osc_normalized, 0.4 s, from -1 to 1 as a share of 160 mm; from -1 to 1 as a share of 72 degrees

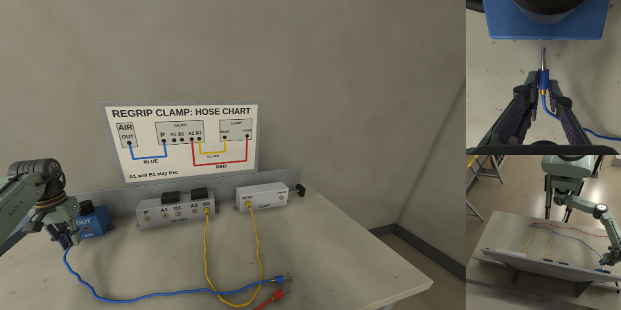R 728 396 65, 0 0 -100, 0 -100 0, 15. Base. Camera 247 -22 499, 91 -22 -36, -24 -97 0

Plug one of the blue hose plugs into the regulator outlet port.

[0.036, -0.002, -0.008, 0.000, 0.000, 0.000, 1.00, 0.000, 0.000, 0.000]
